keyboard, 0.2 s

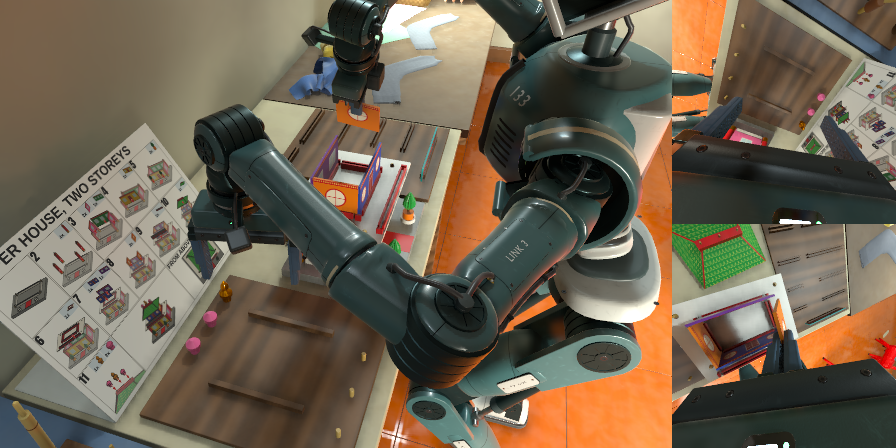R 38 465 865, 6 90 43, 34 -43 84, 3. L -116 515 498, 0 100 0, -100 0 9, 110. Base. Camera 749, 0 65 76, 100 0 0

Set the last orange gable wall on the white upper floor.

R> a2 f12 s2 q1 x2
